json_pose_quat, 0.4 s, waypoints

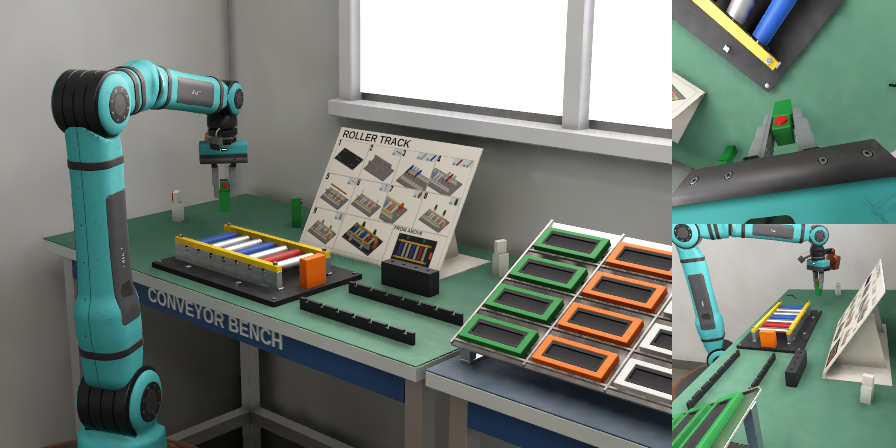R 443 344 947, -1 0 -100, -94 34 1, 25. Base. Camera -496 -1936 1508, 46 85 -25, 88 -48 -1
{"arm": {"position": [0.443, 0.344, 0.947], "rotation": [0.001, 0.575, -0.818, -0.003], "gripper": 0.025}, "base": [0.000, 0.000, 0.000]}

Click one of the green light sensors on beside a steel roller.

{"arm": {"position": [0.475, 0.233, 0.914], "rotation": [0.003, 0.176, -0.984, 0.001], "gripper": 0.000}}
